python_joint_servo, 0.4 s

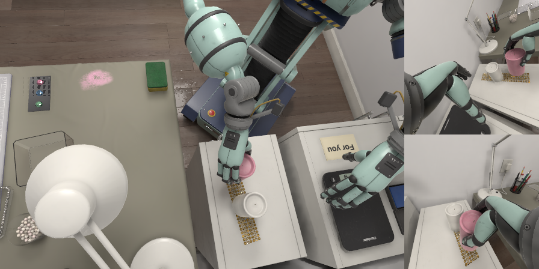R joints 89 10 -95 76 63 -45 81, 643 136 111, -7 48 -88, 99 12 -1, 57, tips 15 11 124, 21 83 125, 3 85 125, -12 81 122. L joints 56 50 -26 112 54 -102 34, 555 315 215, 0 0 -100, -100 0 0, 96, tips 15 12 123, 21 -106 124, 4 -106 125, -13 -107 122. Torso joints 284. Camera 849 45 718, -33 -7 -94, -58 80 14
right.servo_j([1.554, 0.173, -1.658, 1.328, 1.104, -0.793, 1.418])
right.gripper.move(0.057)
right.move_thumb(0.015, 0.011, 0.124)
right.move_index(0.021, 0.083, 0.125)
right.move_middle(0.003, 0.085, 0.125)
right.move_ring(-0.012, 0.081, 0.122)
left.servo_j([0.978, 0.873, -0.450, 1.963, 0.938, -1.776, 0.596])
left.gripper.move(0.096)
left.move_thumb(0.015, 0.012, 0.123)
left.move_index(0.021, -0.106, 0.124)
left.move_middle(0.004, -0.106, 0.125)
left.move_ring(-0.013, -0.107, 0.122)
torso.move(0.284)

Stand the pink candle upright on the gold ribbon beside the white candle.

right.servo_j([1.490, 0.103, -1.691, 1.249, 1.026, -0.742, 1.457])
right.gripper.move(0.043)
right.move_thumb(0.017, 0.043, 0.118)
right.move_index(0.020, 0.064, 0.123)
right.move_middle(0.004, 0.073, 0.123)
right.move_ring(-0.012, 0.076, 0.121)
left.servo_j([0.980, 0.874, -0.448, 1.964, 0.941, -1.779, 0.596])
torso.move(0.282)
